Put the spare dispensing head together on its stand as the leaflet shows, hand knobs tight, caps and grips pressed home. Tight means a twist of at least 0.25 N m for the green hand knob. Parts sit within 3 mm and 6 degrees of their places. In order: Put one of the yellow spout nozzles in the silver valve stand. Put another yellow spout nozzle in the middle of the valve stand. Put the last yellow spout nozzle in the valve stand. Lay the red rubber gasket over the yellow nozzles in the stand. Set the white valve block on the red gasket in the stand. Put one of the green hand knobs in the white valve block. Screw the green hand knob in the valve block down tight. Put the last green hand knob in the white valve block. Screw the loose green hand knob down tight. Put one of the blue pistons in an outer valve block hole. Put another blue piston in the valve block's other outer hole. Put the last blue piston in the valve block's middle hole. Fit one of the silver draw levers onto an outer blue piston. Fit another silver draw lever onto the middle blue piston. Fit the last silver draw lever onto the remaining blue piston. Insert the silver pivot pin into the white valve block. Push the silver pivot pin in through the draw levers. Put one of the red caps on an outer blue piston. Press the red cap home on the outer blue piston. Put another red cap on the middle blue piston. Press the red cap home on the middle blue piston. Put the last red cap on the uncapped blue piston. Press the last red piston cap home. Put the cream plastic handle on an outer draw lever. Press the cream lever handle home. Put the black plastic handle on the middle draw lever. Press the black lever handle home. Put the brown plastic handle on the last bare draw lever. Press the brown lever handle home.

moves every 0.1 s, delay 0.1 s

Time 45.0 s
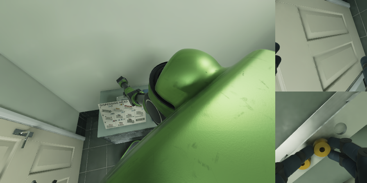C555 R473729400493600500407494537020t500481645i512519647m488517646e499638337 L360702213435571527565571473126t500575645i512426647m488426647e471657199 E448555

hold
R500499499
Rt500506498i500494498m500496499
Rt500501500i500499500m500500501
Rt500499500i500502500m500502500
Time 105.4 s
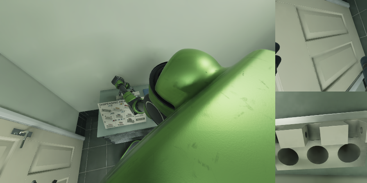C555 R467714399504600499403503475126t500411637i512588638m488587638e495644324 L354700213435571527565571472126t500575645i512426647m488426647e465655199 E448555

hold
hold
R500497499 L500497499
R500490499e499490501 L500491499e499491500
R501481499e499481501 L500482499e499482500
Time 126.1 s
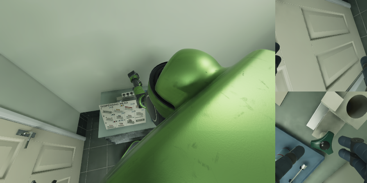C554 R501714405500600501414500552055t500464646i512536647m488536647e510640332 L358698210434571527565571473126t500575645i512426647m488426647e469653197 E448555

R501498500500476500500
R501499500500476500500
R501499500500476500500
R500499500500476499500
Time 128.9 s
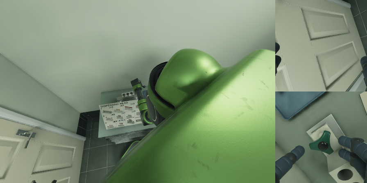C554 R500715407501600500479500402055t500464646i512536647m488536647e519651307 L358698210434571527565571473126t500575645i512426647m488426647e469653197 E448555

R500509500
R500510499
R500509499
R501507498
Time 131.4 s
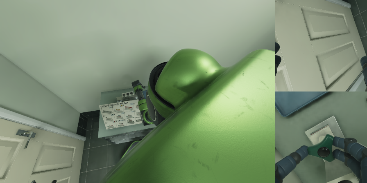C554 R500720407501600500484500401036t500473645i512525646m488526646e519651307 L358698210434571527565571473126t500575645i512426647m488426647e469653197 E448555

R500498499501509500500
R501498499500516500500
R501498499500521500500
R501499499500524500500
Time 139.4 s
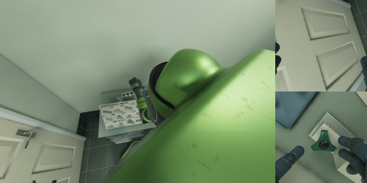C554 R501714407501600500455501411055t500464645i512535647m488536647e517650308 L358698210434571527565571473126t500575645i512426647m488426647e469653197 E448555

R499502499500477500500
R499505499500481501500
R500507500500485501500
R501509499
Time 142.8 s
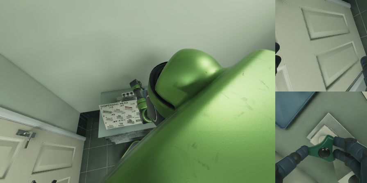C554 R501720407500600500448500415036t500473644i512526647m488526646e517650310 L358698210434571527565571473126t500575645i512426647m488426647e469653197 E448555

R501498498501526499500
R501498498501526500500
R501498498500525500500
R502498498500525500500
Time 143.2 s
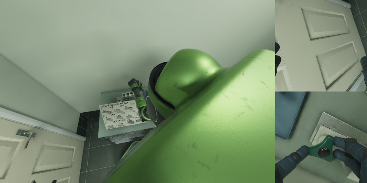C554 R501720407500600500425500433036t500473644i512526646m488526646e515649314 L358698210434571527565571473126t500575645i512426647m488426647e469653197 E448555

R502498498500525500500
R501498498500525500500
R501498498500525500500
R501498498500525499500
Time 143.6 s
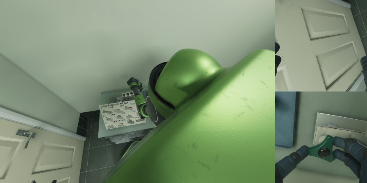C554 R501720406500600500410500457036t500473644i512526647m488526646e513647318 L358698210434571527565571473126t500575645i512426647m488426647e469653197 E448555

R500498498500525499500
R500498498500525499500
R500498498500525500500
R501498498500525500500
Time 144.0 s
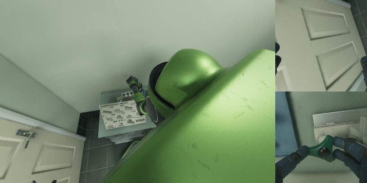C554 R501720406501600500401501484036t500473644i512526646m488526646e511644323 L358698210434571527565571473126t500575645i512426647m488426647e469653197 E448555

R501498498500526500500
R500498498500526500500
R500498498500525500500
R500498498500525500500
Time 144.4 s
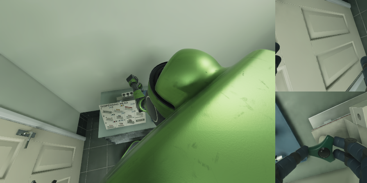C554 R501720406500600500401500513036t500473644i512526646m488526646e510642328 L358698210434571527565571473126t500575645i512426647m488426647e469653197 E448555

R500498498500525500500
R500498498500525500500
R500498498500525500500
R500498498500525500500
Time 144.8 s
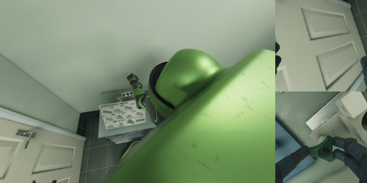C554 R501720405500600501408500540036t500473644i512526646m488526646e509639333 L358698210434571527565571473126t500575645i512426647m488426647e469653197 E448555

R500498498500525500500
R500497498500520500500
R501497498500514500500
R501497498499508500500
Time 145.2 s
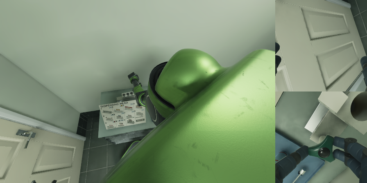C554 R501720405500600501420500561036t500473644i512526647m488526647e510637336 L358698210434571527565571473126t500575645i512426647m488426647e469653197 E448555

hold
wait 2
Rt500519494i500484495m500484495
Rt500507499i500494499m500494499
Rt500499500i500501500m500501500
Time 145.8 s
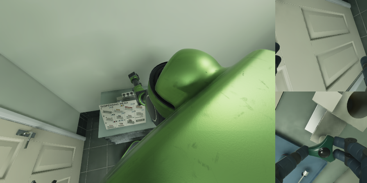C554 R501720405500600500422500563036t500473645i512526647m488527647e510636337 L358698210434571527565571473126t500575645i512426647m488426647e469653197 E448555

Rt500498500i500502500m500502500
Rt500497500i500503500m500503500
Rt500496500i500503500m500503500
Rt500493500i500508499m500507499
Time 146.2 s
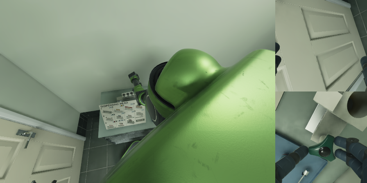C554 R501720405500600500422500563043t500470645i512530647m488530647e510636337 L358698210434571527565571473126t500575645i512426647m488426647e469653197 E448555

Ri500506500m500506500
Rm500504500
Rt500498501m500501500
hold
R500495499
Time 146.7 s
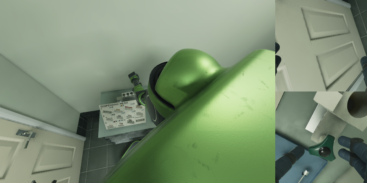C554 R501720405500600500422501563055t500463646i512535647m488535647e510636337 L358698210434571527565571473126t500575645i512426647m488426647e469653197 E448555

R500491499
R500488499
R500487498501499500500
R500488498500494500500
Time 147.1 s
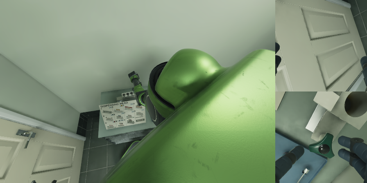C554 R501717405500600500422500563055t500463646i512535647m488535647e510637336 L358698210434571527565571473126t500575645i512426647m488426647e469653197 E448555

R500490499500487500500
R500493500500481500500
R500496500500478500500
R501499499500477500500
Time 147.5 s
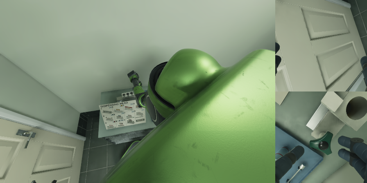C554 R501714405500600500413500549055t500463646i512535647m488535647e510639333 L358698210434571527565571473126t500575645i512426647m488426647e469653197 E448555

R501499499500476500500
R501499500500476500500
R501499500500476499500
R501499500501476499500
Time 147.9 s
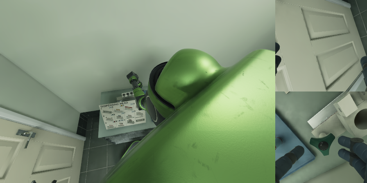C554 R501714405500600499403500523055t500463646i512535647m488535647e510641329 L358698210434571527565571473126t500575645i512426647m488426647e469653197 E448555

R501499500501476500500
R501499500501476500500
R500499500500476500500
R500499499500476500500
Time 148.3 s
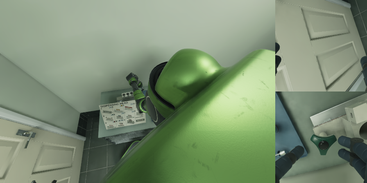C554 R501714406500600500400500496055t500463646i512535647m488535647e511644325 L358698210434571527565571473126t500575645i512426647m488426647e469653197 E448555

R500499500500476500500
R500499500500476500500
R500499501500476500500
R500499501501476500500
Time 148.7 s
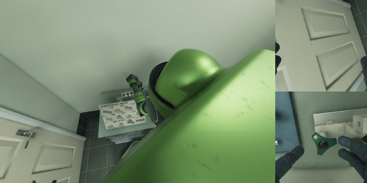C554 R501714406501600499405500469055t500463646i512535647m488535647e512646320 L358698210434571527565571473126t500575645i512426647m488426647e469653197 E448555

R501499500501476500500
R501499500501476500500
R501498499500476500500
R500499499500475500500
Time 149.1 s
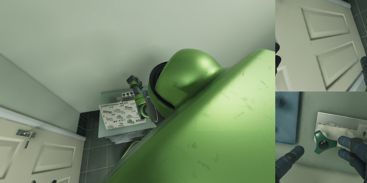C554 R501714407501600500417501445055t500463646i512535647m488535647e514648316 L358698210434571527565571473126t500575645i512426647m488426647e469653197 E448555

R500500499500476500500
R500500499501476500500
R500499500501476500500
R500499500501476500500
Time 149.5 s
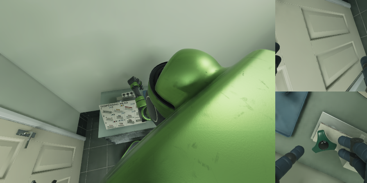C554 R501714407501600500435501424055t500463646i512535647m488535647e516649312 L358698210434571527565571473126t500575645i512426647m488426647e469653197 E448555

R500499500500476500500
R500499500500476500500
R500499500500476500500
R499499500500476500500
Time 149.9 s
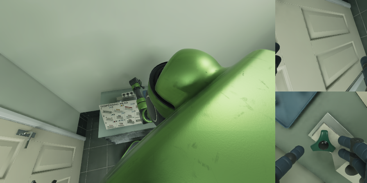C554 R500714407501600500458500409055t500463646i512535647m488535647e517650309 L358698210434571527565571473126t500575645i512426647m488426647e469653197 E448555

R499501500500477500500
R499505499500480500500
R500507499501485501500
R500509499501491501500
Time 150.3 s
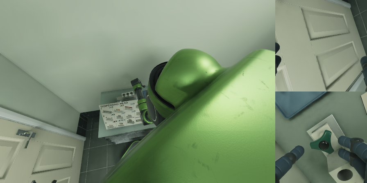C554 R500715407501600500480500402055t500463646i512535647m488535647e519651307 L358698210434571527565571473126t500575645i512426647m488426647e469653197 E448555

R500509499
R500510498
R500509498
R500506498500500500500
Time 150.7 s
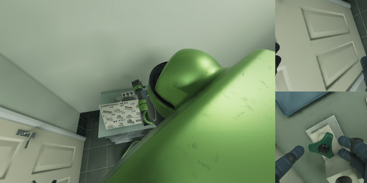C554 R500719407501600501484501401055t500463646i512535647m488535647e519651307 L358698210434571527565571473126t500575645i512426647m488426647e469653197 E448555

R500503499
hold
Rt500505500i500495500m500496500
Rm500495500
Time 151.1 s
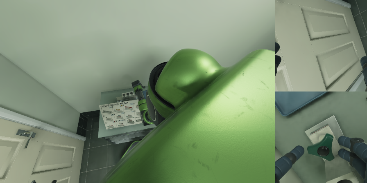C554 R500720407501600501484501401054t500464646i512535647m488535647e519651307 L358698210434571527565571473126t500575645i512426647m488426647e469653197 E448555

Rt500505500i500495500m500495500
Rt500506500i500494500m500495500
Rt500506500i500494500m500495500
Rt500506500i500494500m500495500
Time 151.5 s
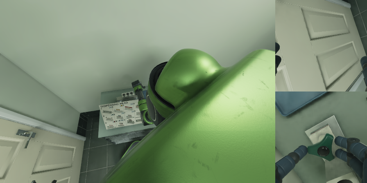C554 R500720407501600501484501401041t500471646i512528647m488529647e519651307 L358698210434571527565571473126t500575645i512426647m488426647e469653197 E448555

Rt500500499i500494500m500495500
Rt500504499i500497499m500498500
Rt500510497i500493498m500494498
Rt500517495i500490496m500490497
Rt500518495i500489497m500489497
Ri500489497m500489497
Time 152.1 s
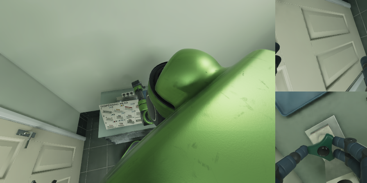C554 R500720407501600500484501401037t500472645i512525647m488527646e519651307 L358698210434571527565571473126t500575645i512426647m488426647e469653197 E448555

Ri500488497
hold
Rt500516495
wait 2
R501499499500503500500
R501499499500506500500
R501499499500513500500
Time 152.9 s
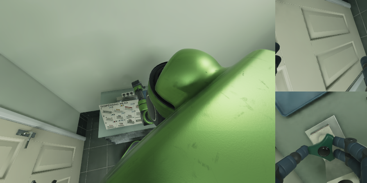C554 R500720407500600500482500402037t500473645i512526647m488527646e519651307 L358698210434571527565571473126t500575645i512426647m488426647e469653197 E448555

R502499499500518500500
R502499499500523500500
R502499499501525500500
R502499499501525500500
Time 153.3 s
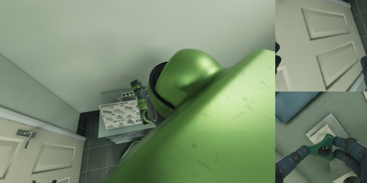C554 R500720407500600500460500408037t500473645i512526647m488527646e517650309 L358698210434571527565571473126t500575645i512426647m488426647e469653197 E448555

R501499499500525500500
R502499499500525500500
R502499499500525500500
R502499499500525499500
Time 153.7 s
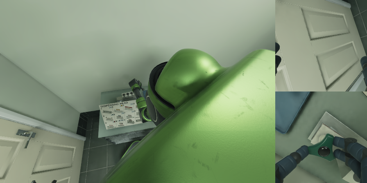C554 R501720407500600500436500423036t500473645i512526647m488527646e516649312 L358698210434571527565571473126t500575645i512426647m488426647e469653197 E448555

R502499499500525499500
R501499498500525499500
R501499498500526500500
R501498498500526500500
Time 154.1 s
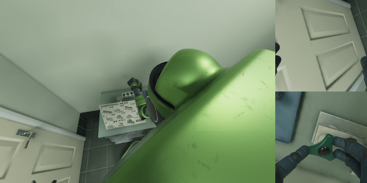C554 R501720407501600500417501444036t500473645i512526647m488527646e514647317 L358698210434571527565571473126t500575645i512426647m488426647e469653197 E448555

R501498498500525500500
R501498498500525500500
R501498498500525500500
R501497498500525500500
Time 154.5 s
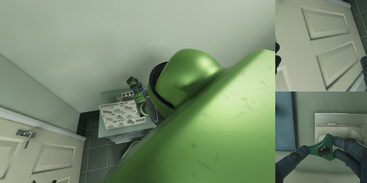C554 R501720406500600500405500470036t500473645i512526647m488527646e512645321 L358698210434571527565571473126t500575645i512426647m488426647e469653197 E448555

R501497498500525500500
R500498498500525500500
R500498498500525500500
R500498497500525500500
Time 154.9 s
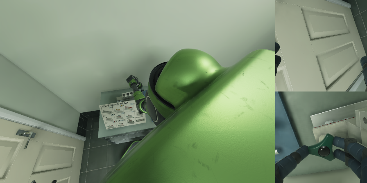C554 R501720406500600500400500498036t500473645i512526647m488527646e511643326 L358698210434571527565571473126t500575645i512426647m488426647e469653197 E448555

R500498497500525500500
R500498497500525500500
R499498497500525500500
R499498497500525500500
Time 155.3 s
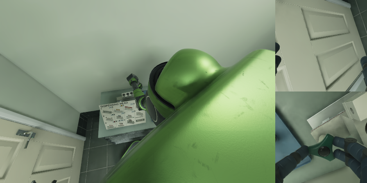C554 R501720406500600500404500526036t500473645i512526647m488527646e510640331 L358698210434571527565571473126t500575645i512426647m488426647e469653197 E448555

R499498497500525500500
R499498497500525500500
R499499497500525500500
R499499497500520500500
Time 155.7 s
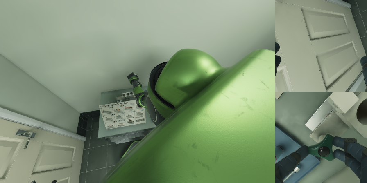C554 R501720405500600501415500552036t500473645i512526647m488527646e509638335 L358698210434571527565571473126t500575645i512426647m488426647e469653197 E448555

R499499498500515500500t500515496m500487496
hold
hold
hold
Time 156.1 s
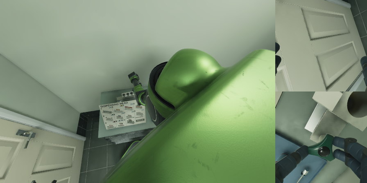C554 R501720405501600500422500563036t500473645i512526647m488527646e509636337 L358698210434571527565571473126t500575645i512426647m488426647e469653197 E448555

hold
Rt500511497i500491497m500491498
Rt500504499i500497499m500497499
Rt500499500i500501500m500501500
Rt500498500i500502500m500502500
Rt500497500i500503500m500503500
R500499498t500496500i500504500m500504500
Rt500493500i500508500m500506500
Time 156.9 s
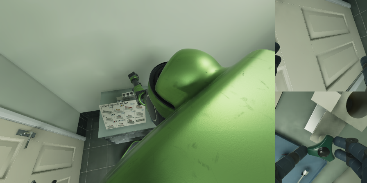C554 R501720405500600500422500563044t500469645i512529647m488530646e509636337 L358698210434571527565571473126t500575645i512426647m488426647e469653197 E448555

Rt500495500
hold
hold
R501498499
R501494499
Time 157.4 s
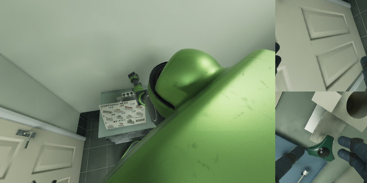C554 R501720405500600500422500563054t500464645i512535647m488535646e510636337 L358698210434571527565571473126t500575645i512426647m488426647e469653197 E448555

R501489499
R501486498
R500486498500499500500
R500488498500494500500
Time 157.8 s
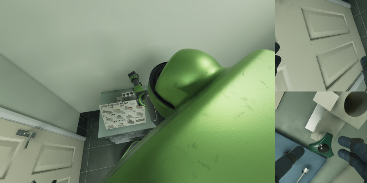C554 R501716405500600500422500563054t500464645i512535647m488535646e510637336 L358698210434571527565571473126t500575645i512426647m488426647e469653197 E448555

R500490500500487500500
R501493500500481500500
R501496500500478500500
R501498500500477500500
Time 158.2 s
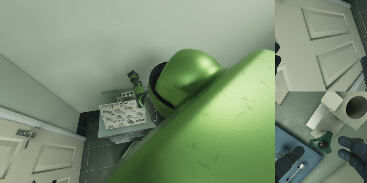C554 R501714405500600500413500548054t500464645i512535647m488535646e510639333 L358698210434571527565571473126t500575645i512426647m488426647e469653197 E448555

R501499500500476500500
R501499500500476499500
R500500500500476499500
R500499500500476499500
